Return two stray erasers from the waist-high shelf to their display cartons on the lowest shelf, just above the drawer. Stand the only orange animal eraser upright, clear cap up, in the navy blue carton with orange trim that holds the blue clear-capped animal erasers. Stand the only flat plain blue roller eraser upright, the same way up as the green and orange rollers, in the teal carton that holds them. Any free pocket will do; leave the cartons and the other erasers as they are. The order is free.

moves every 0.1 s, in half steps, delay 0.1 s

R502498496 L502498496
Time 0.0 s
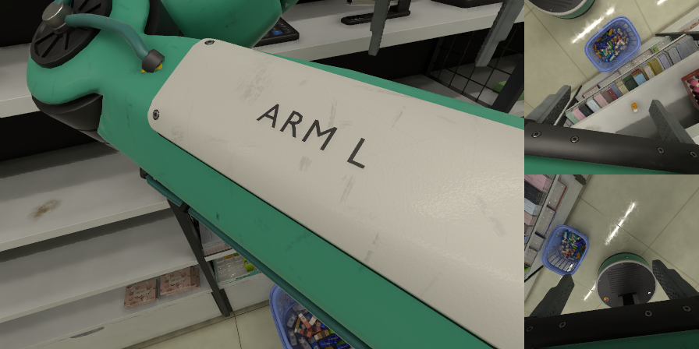C544 R667547328500600500588500452110e721519257 L549531337500600500412500548110e476516298

hold
L503500499502502501500
L503504504504504502500
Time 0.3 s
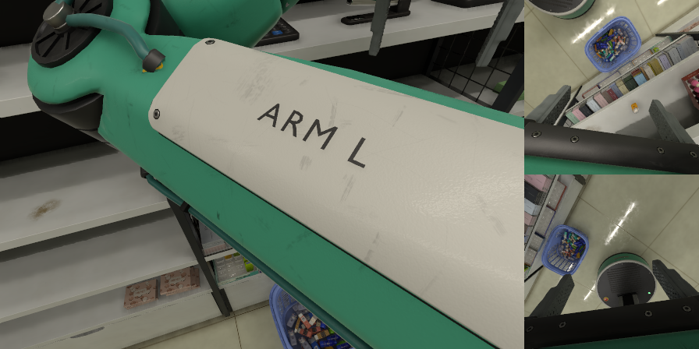C544 R667547328500600500588500452110e721519257 L550531337500600500412500548110e476516298

L504508506504508502500
L504512511505510504500
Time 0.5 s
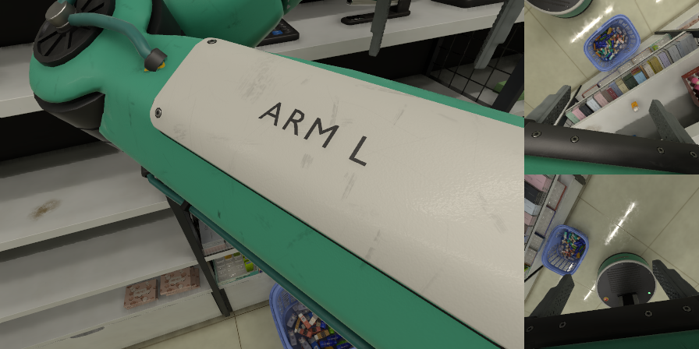C544 R667547328500600500588500452110e721519257 L550532338499600501413499550110e476517298

L505516513508512506500
L508520517508516506500e509510513
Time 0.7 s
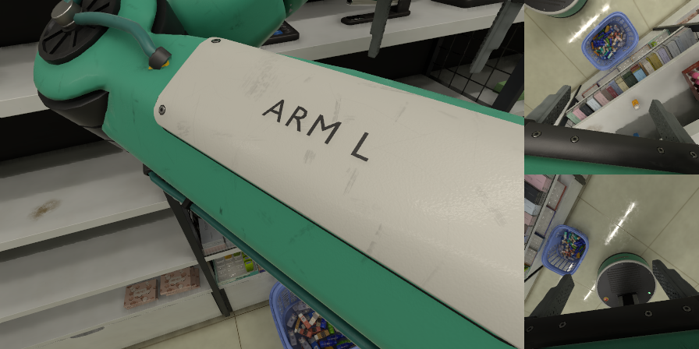C544 R667547328500600500588500452110e721519257 L550534340497600504416495554110e476517299

L510524520510520507500e513514515
L511528523511522510500e512512517
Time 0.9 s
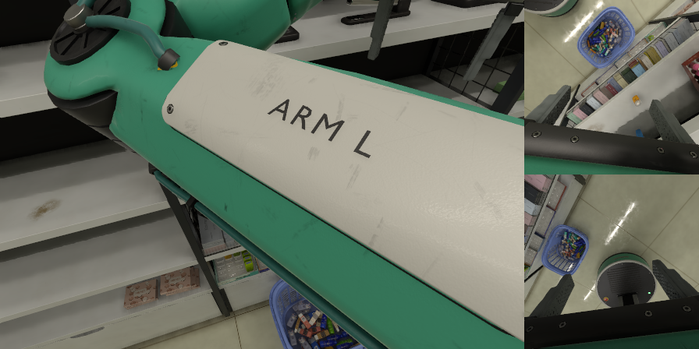C544 R667547328500600500588500452110e721519257 L551537343495600507421492560110e477518300

L510530525513526510500e513514515
Re498502504 L511532527512528512500e513516515
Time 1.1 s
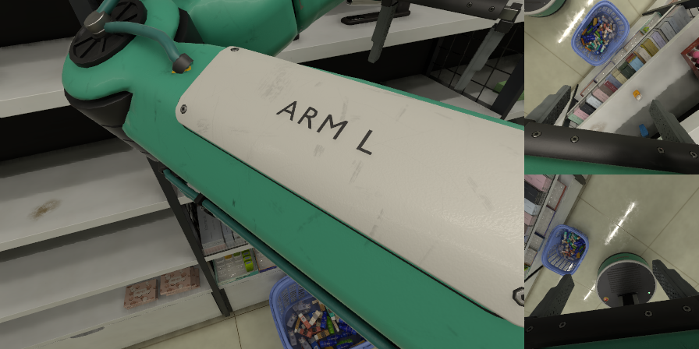C544 R667547328500600500588500452110e721519257 L552540345493599511425487565110e478519301

Re498504504 L511536527512530512500e515522516
L515540529514534513500e516524514
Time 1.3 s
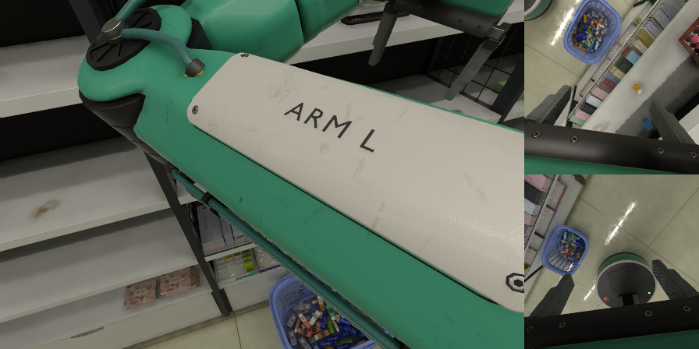C544 R667547328500600500588500452110e721519257 L553543348490598516433481572110e479521302

L514544531515536516500e514528513
L514542531514538518500e516530514
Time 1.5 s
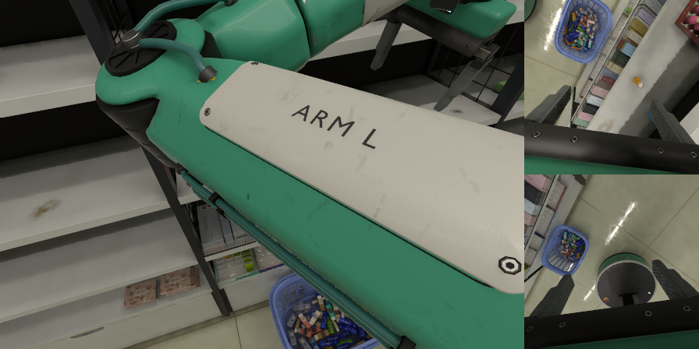C544 R667547328500600500588500452110e721520257 L555550353486596524447473580110e481524304

L515544529514540518500e515534511
L516546527515540520500e513538510
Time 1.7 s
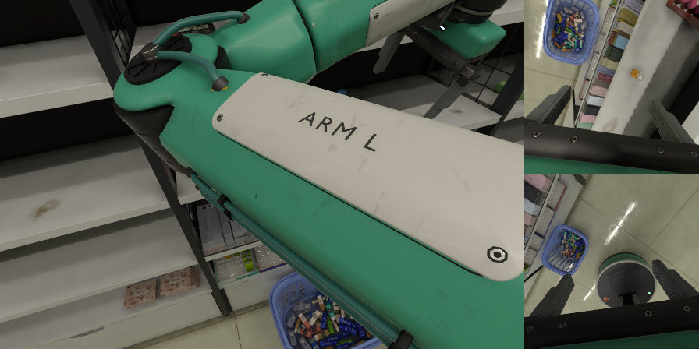C544 R667547328500600500588500452110e721519257 L556553355484594529458467585110e482526305

L514546527515542520500e513540506
L515546525514542522500e511544505
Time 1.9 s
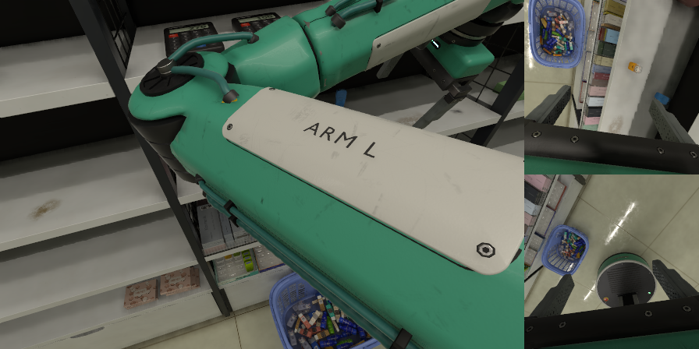C544 R667547328500600500588500452110e721520257 L558559358482591536474460588110e483530305

L514546522513542524500e510544502
L514546518515542525500e510552498
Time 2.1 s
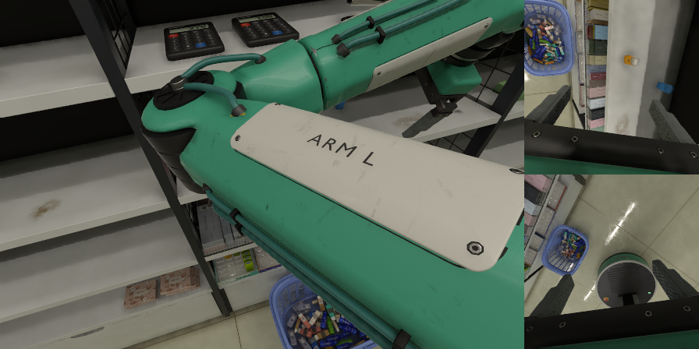C544 R667547328500600500588500452110e721519257 L559564361481588543492455589110e484534306

L510544516514542527500e506550492
L508546511513542528500e505552489
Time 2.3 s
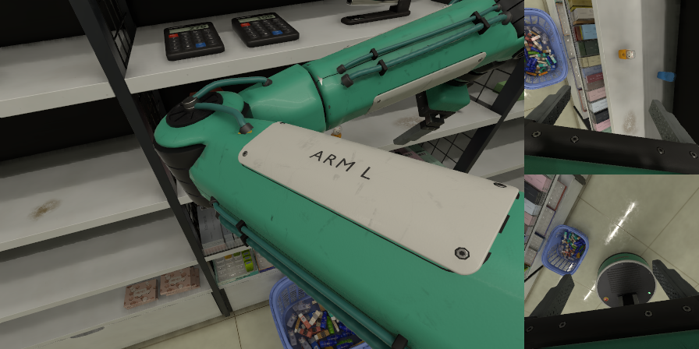C544 R667547328500600500588500452110e721519257 L560569364481584551510450586110e485539306

L507542508513540528500e504552486
L504538506512538530500e501552483
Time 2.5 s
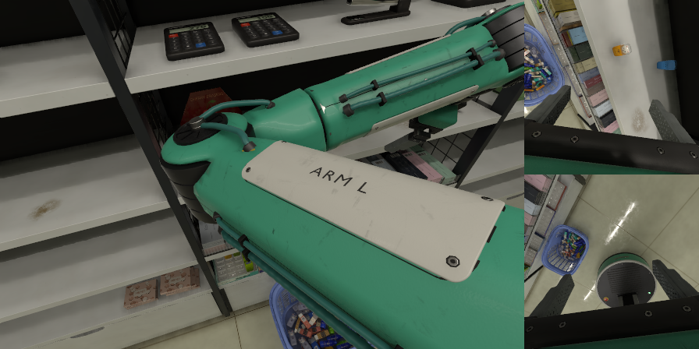C544 R667547328500600500588500452110e721519257 L561574365480579558529449581110e485544304

L501536503512536530500e501550478
L498534499511534532500e499550475
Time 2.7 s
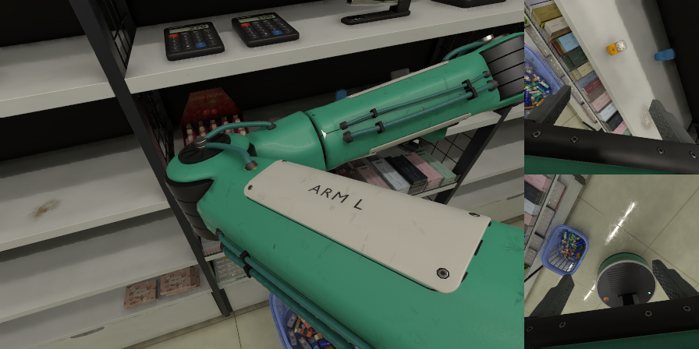C544 R667547328500600500588500452110e721520257 L561579366480573565549450571110e485552301

L495530497511532532500e498548472
L492528494511530532500e495546469
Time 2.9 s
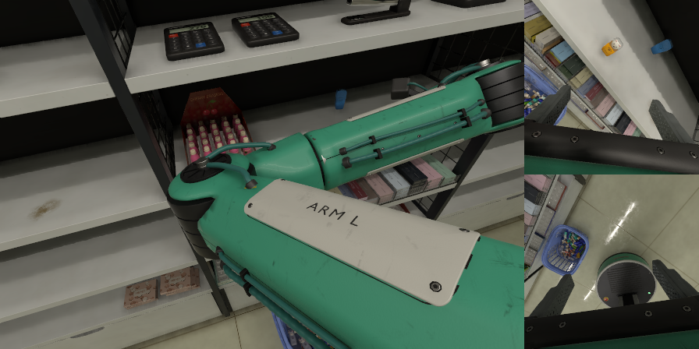C544 R667547328500600500588500452110e721519257 L561582366480570569560453565110e485555299

L489526490511528532500e494542466
L489522490510524531500e494538466
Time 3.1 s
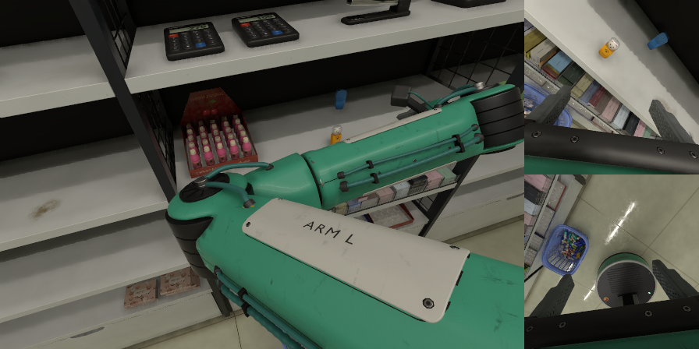C544 R667547328500600500588500452110e721520257 L560585365480565574572458556110e484559296

L485518489509522533500e494534466
L484514486510520531500e494532466
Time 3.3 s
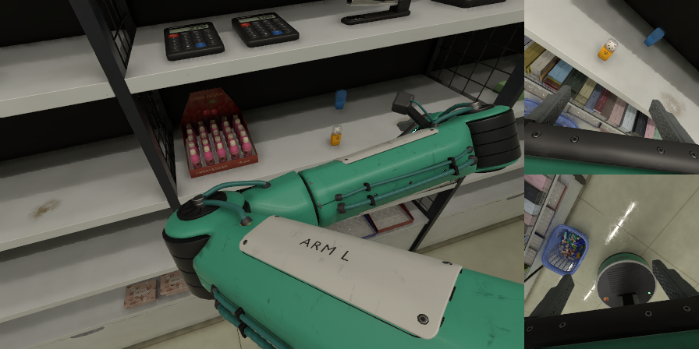C544 R667547328500600500588500452110e721520257 L559588365479560578581465548110e483563292

L484512486508518530500e492530465
L484510488507516528500e493526468
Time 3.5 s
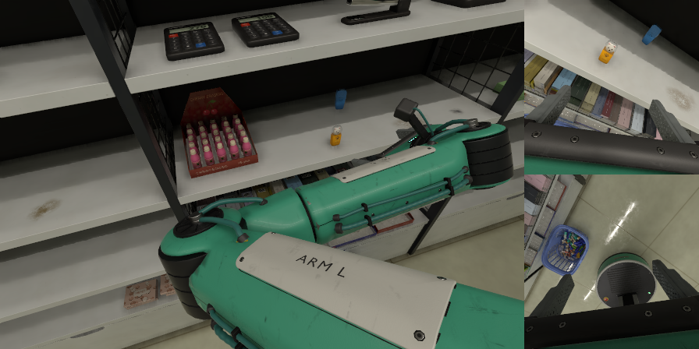C544 R667547328500600500588500452110e721520257 L557590363479555581587474541110e482566288

L484508488506512525500e495522469
L484506486507510523500e496518471
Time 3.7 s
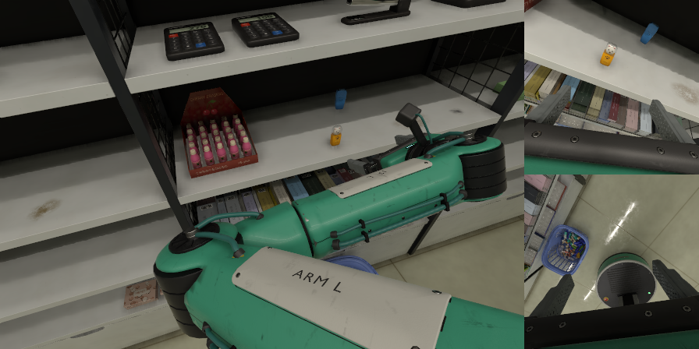C544 R667547328500600500588500452110e721520257 L555591362478551583592482535110e481568285

L486502487505510522500e494514475
L488502488504508520500e495514478
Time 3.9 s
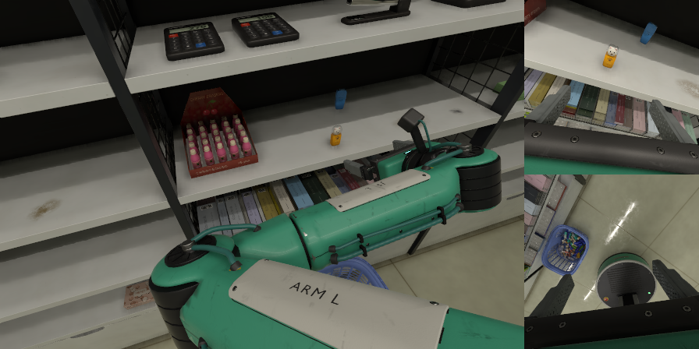C544 R667547328500600500588500452110e721519257 L553592361477547585594489531110e480570282

L489500490504506515500e497512483
L493500492504504511500e498508486
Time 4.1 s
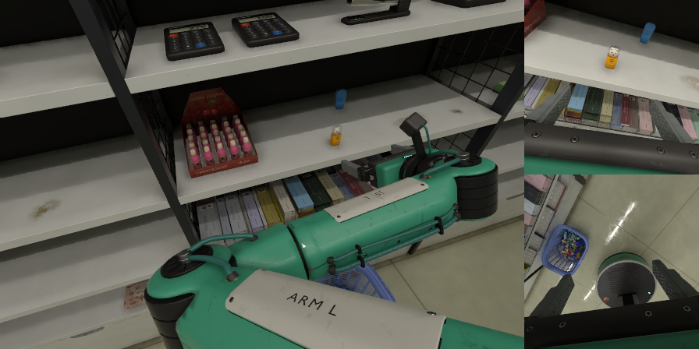C544 R667547328500600500588500452110e721520257 L552592360477545586596495528110e479571279

L494500493503504508500e500508491
L498498495502502505500e500504496
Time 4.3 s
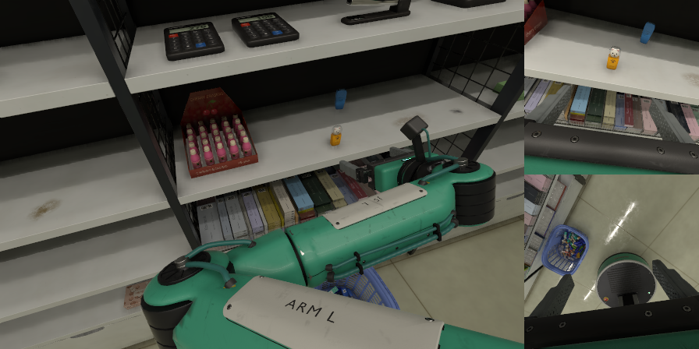C544 R667547328500600500588500452110e721520257 L551592360476543587596498527110e478572277

Le503504499
hold
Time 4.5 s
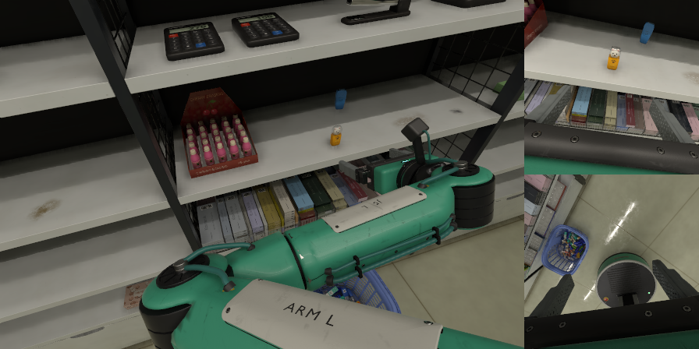C544 R667547328500600500588500452110e721520257 L551592359476542587596500526110e478572277

hold
hold
hold
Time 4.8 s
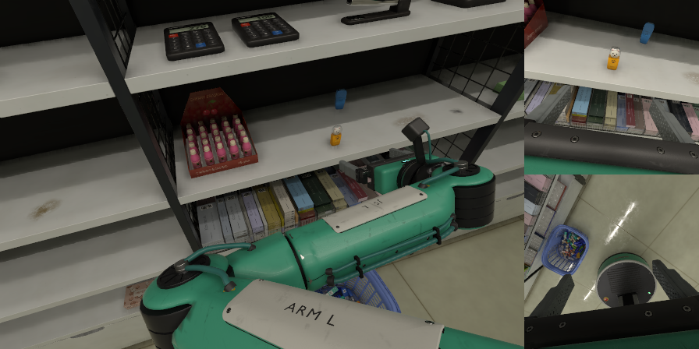C544 R667547328500600500588500452110e721519257 L551592359476542587596500526110e478572277

hold
L499496497
L500494496
hold
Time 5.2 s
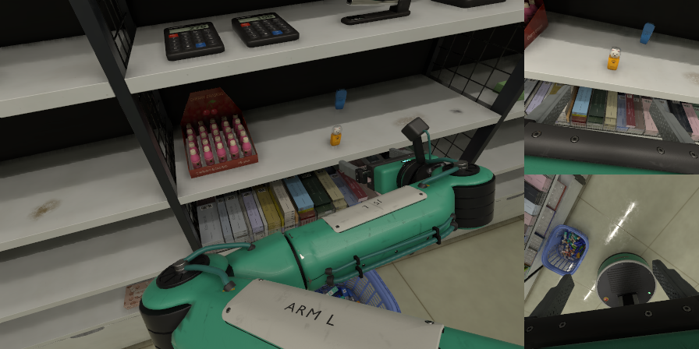C544 R667547328500600500588500452110e721519257 L551592359476542587596500526110e478572277

hold
hold
L495500520500500500460
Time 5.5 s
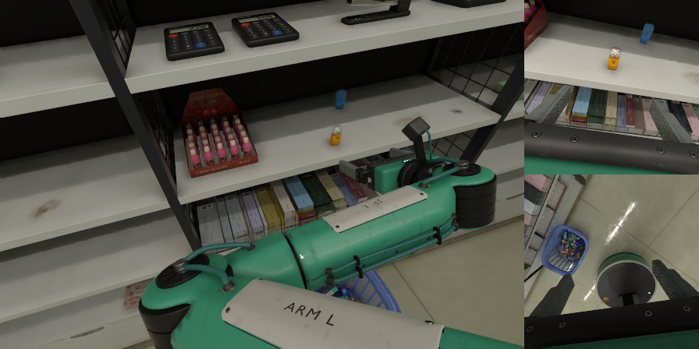C544 R667547328500600500588500452110e721519257 L551592359476542587596500526110e478572277

L488504543500500500460
L483506565500498500460
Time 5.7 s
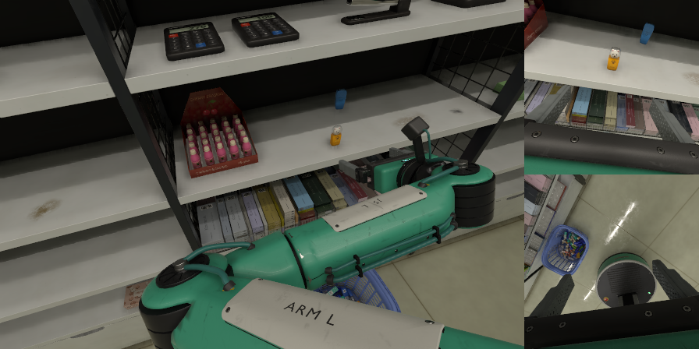C544 R667547328500600500588500452110e721519257 L551592361476542587596500526109e478572277

L479508576500498500469
L479510581
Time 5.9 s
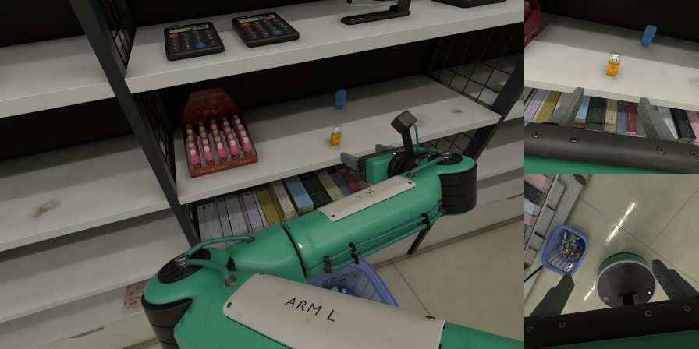C544 R667547328500600500588500452110e721519257 L549593368475542587596500527069e479571279

L480510579
L481512573
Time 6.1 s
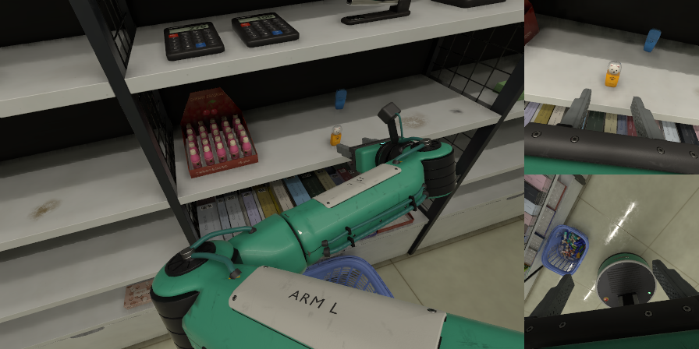C544 R667547328500600500588500452110e721519257 L546595379475542587596500528056e481572282

L483514565
L486514553
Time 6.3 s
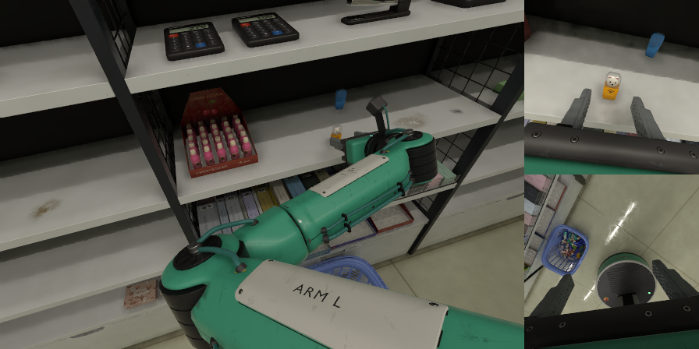C544 R667547328500600500588500452110e721519257 L544596385475543587596500528056e482572283

L488510539500500500500
L493504519
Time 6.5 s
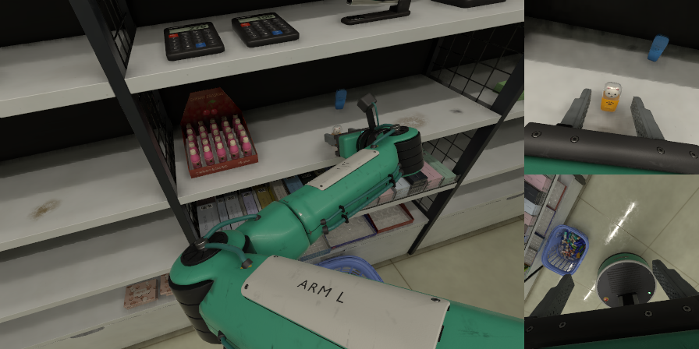C544 R667547328500600500588500452110e721519257 L543598391475542587596500528056e484573285

hold
hold
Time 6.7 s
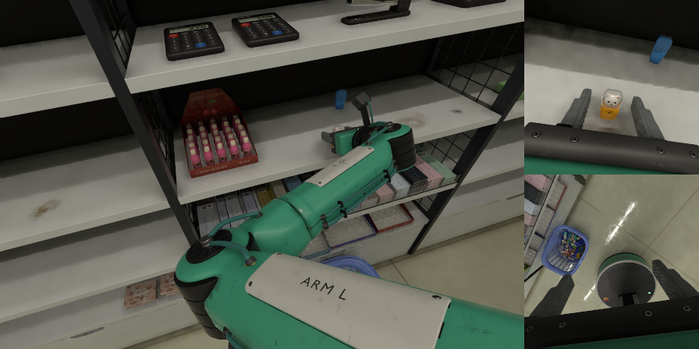C544 R667547328500600500588500452110e721519257 L542599394475543587596500528056e485573286

hold
hold
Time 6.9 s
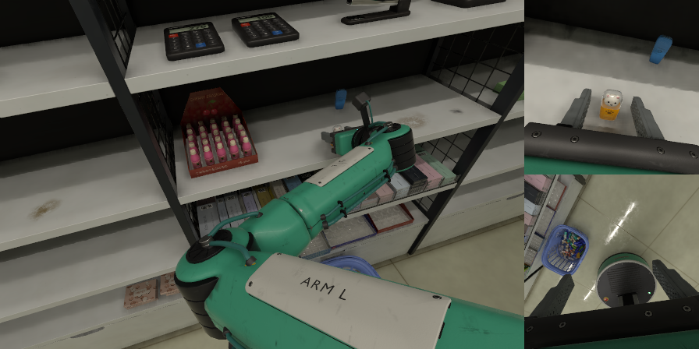C544 R667547328500600500588500452110e721519257 L542599394475543587596500528056e485573286

L501498498500500500463
hold
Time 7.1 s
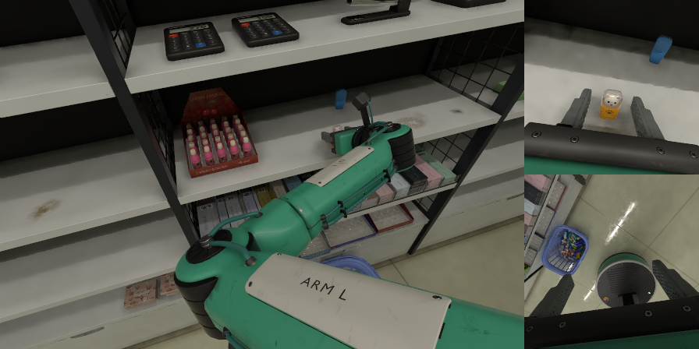C544 R667547328500600500588500452110e721519257 L542599394475543587596500528055e485573286

hold
hold
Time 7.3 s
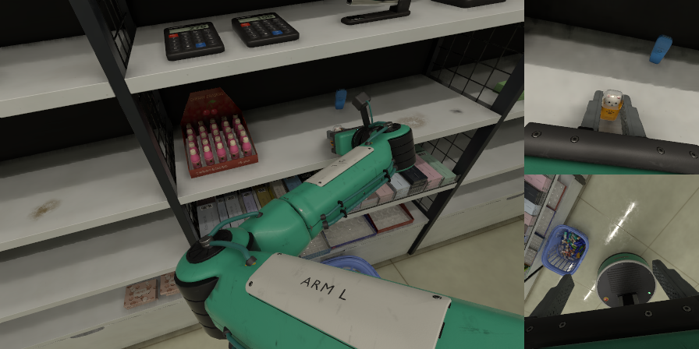C544 R667547328500600500588500452110e721519257 L542599394475543587596500528024e485573286

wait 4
L506480483
L510466465
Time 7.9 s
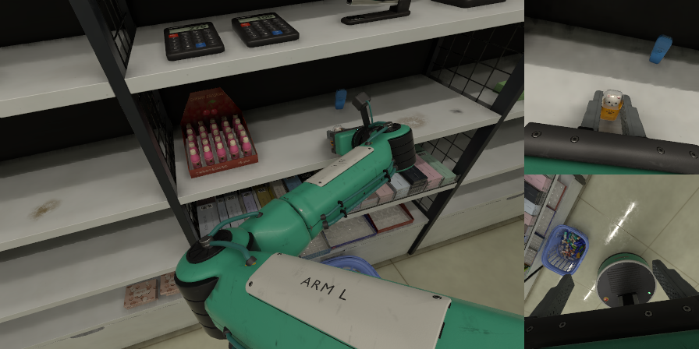C544 R667547328500600500588500452110e721519257 L542599394475543587596500528024e485573286

L516470439502500501500e487496485
L521484419
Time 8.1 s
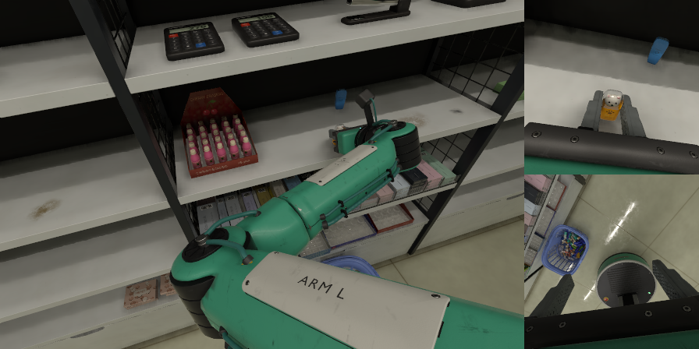C544 R667547328500600500588500452110e721519257 L543596391475543587596500527024e483572285

L522494411
L521496417
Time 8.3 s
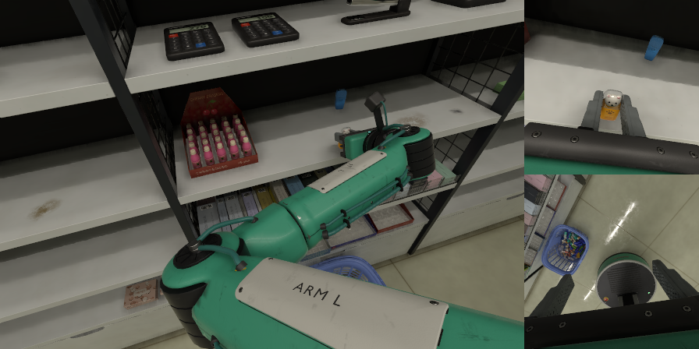C544 R667547328500600500588500452110e721519257 L545594383475542587596500527024e481571283

L518496433
L514496451
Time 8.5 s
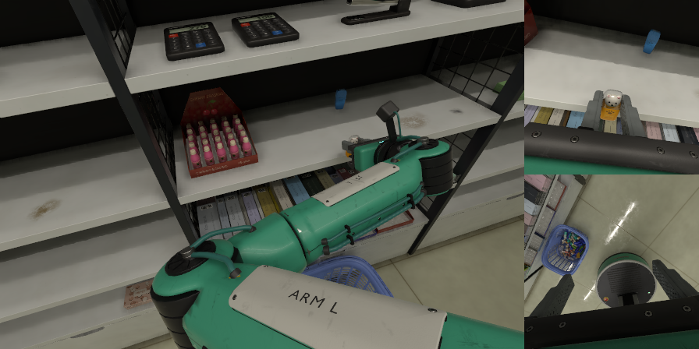C544 R667547328500600500588500452110e721519257 L547594374475542587596500527024e480571280

L507498475
L502498490
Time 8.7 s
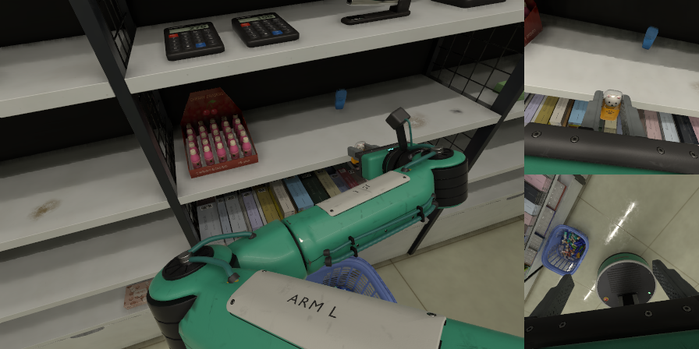C544 R667547328500600500588500452110e721519257 L549594368475542587596500527024e479572279

hold
hold
R500500496 L501498498
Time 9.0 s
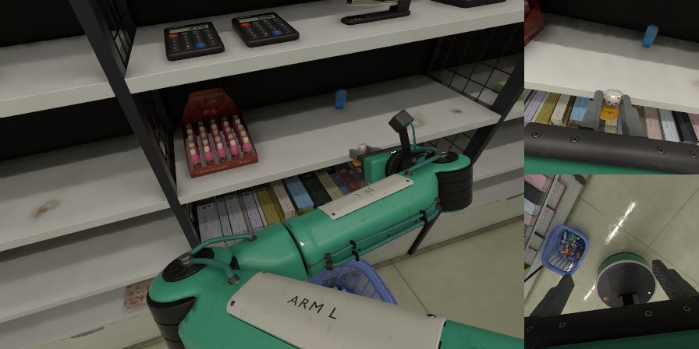C544 R667547328500600500588500452110e721519257 L549594368475542587596500528024e479572279

R502508496e499508502 L501506498e502516501
R501520498e497520501 L501518498e502528501
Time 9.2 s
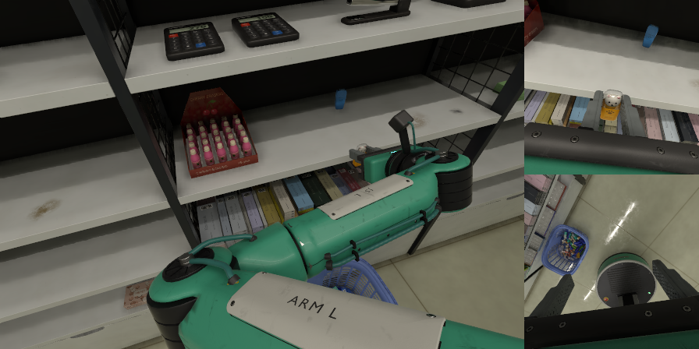C544 R667547328500600500588500452110e721520257 L549594368475542587596500528024e479572279

R501530498e497532501 L499530497e502538501
R501538498e497542501 L501538498e502542501
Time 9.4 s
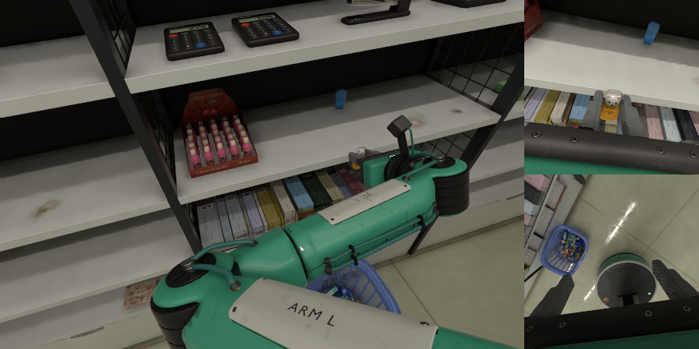C544 R667550328500600500588500452110e721521257 L549597368475542587596500528024e479575279

R502550496e500548500 L501548498e503548499
R502554496e500550500 L501552498e504550497
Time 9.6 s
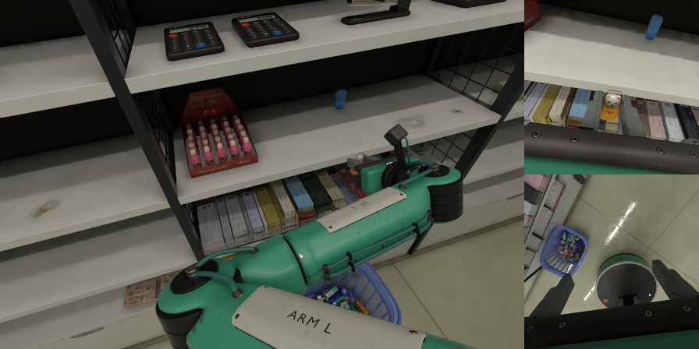C544 R667557328500600500588500452110e721528257 L549603368475542587596500528024e479581278

R502548496e499548502 L499546497e503546499
R499540497e497544501 L500540496e502544501
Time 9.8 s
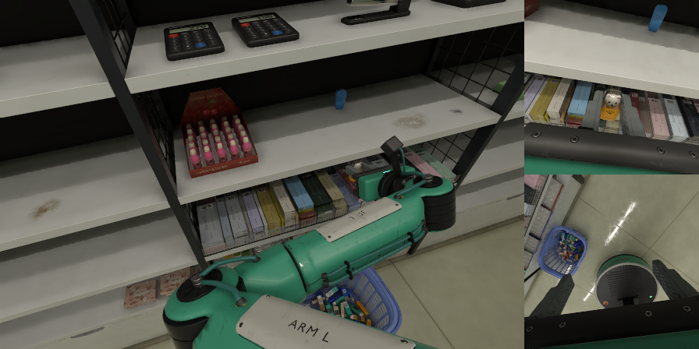C544 R668562328500600500588500452110e722533257 L549609368475542587596500528024e480586278

R499538497e497542501 L502540496e502546501
R499540497e497542501 L501540498e504546502
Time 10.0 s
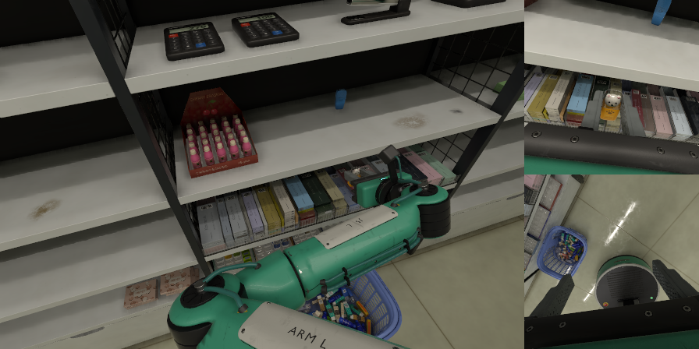C544 R667566328500600500588500452110e721536257 L549612367475542587596500528024e479588278

R501538498e497542501 L501536498e502544501
R502540496e497544501 L501538498e502544501
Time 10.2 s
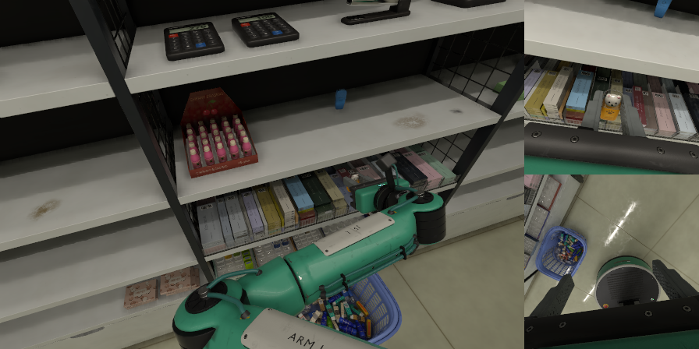C544 R667570328500600500588500452110e721540257 L549617368475542587596500528024e480593278

R502538496e497542501 L501538498e502542501
R502536496e497540501 L499536497e501540503
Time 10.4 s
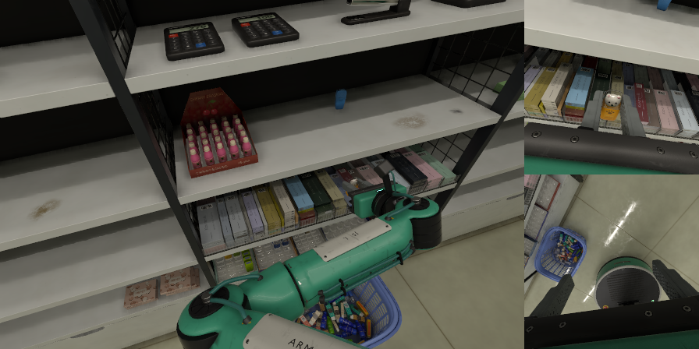C544 R667574328500600500588500452110e721545257 L549621368475542587596500528024e480598278

R501538498e497542501 L499538497e502542501
R499538497e497542501 L501538498e502544501
